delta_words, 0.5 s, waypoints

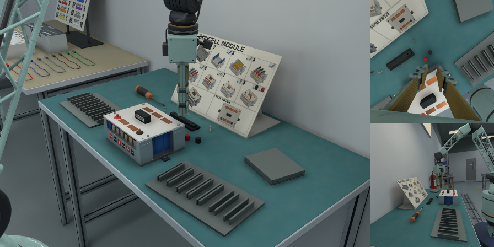R -5 526 1125, 0 100 0, -4 0 -100, 29. Camera 668, 0 46 89, 100 0 0

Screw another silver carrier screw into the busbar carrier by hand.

R right 64 down 3 away 64 ccw 39 open 1
